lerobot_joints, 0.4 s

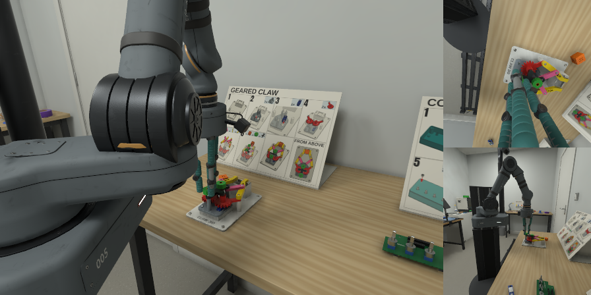R joints -16 -69 21 132 -7 30 -131, 231 316 90, 0 0 -100, -47 88 1, 24. Torso joints 747. Base. Camera 324 -262 399, -9 94 -34, 100 8 -4
{"j1.pos": -16.4, "j2.pos": -69.0, "j3.pos": 21.3, "j4.pos": 132.5, "j5.pos": -7.1, "j6.pos": 30.0, "j7.pos": -131.1, "grip.pos": 19, "t1.pos": 746.8, "forward.pos": 0.0, "left.pos": 0.0, "turn_left.pos": 0.0}

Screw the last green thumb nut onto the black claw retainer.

{"j1.pos": -16.2, "j2.pos": -69.2, "j3.pos": 21.7, "j4.pos": 132.8, "j5.pos": -6.9, "j6.pos": 29.3, "j7.pos": -130.9, "grip.pos": 9, "t1.pos": 746.8, "forward.pos": 0.0, "left.pos": 0.0, "turn_left.pos": 0.0}
